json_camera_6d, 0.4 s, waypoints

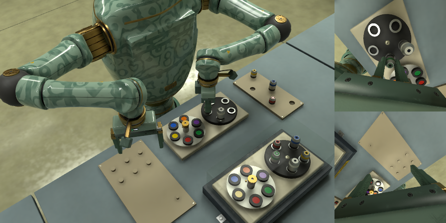R -77 99 893, 8 67 74, -99 14 -1, 108. L 150 -20 1140, 9 67 74, -8 74 -66, 25. Camera 1764, -8 -67 -74
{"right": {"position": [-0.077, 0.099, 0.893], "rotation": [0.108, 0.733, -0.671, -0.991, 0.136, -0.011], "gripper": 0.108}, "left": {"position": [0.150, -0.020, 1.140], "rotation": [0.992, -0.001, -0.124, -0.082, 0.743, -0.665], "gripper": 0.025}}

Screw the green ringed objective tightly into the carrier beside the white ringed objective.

{"right": {"position": [-0.077, 0.099, 0.893], "rotation": [0.108, 0.733, -0.672, -0.991, 0.136, -0.011], "gripper": 0.108}, "left": {"position": [0.150, -0.020, 1.140], "rotation": [0.992, 0.001, -0.125, -0.084, 0.743, -0.664], "gripper": 0.039}}
